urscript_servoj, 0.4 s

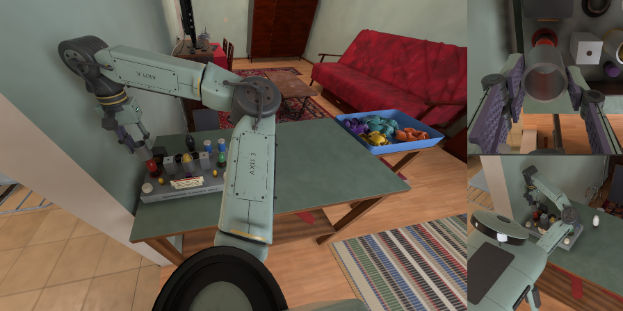R joints 26 112 -76 95 -66 101 -106, 663 216 195, 0 0 -100, 0 -100 0, 41. Torso joints 618. Base. Camera 236 -15 529, 69 -13 -71, -18 -98 0
servoj([0.4545, 1.9630, -1.3316, 1.6651, -1.1510, 1.7546, -1.8449])
rq_move(167)
set_torso([0.618])
set_base([0.000, 0.000, 0.0000])

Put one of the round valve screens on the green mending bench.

servoj([0.4469, 1.9720, -1.3283, 1.6142, -1.1513, 1.7779, -1.8816])
rq_move(176)
set_base([0.000, 0.000, 0.0001])
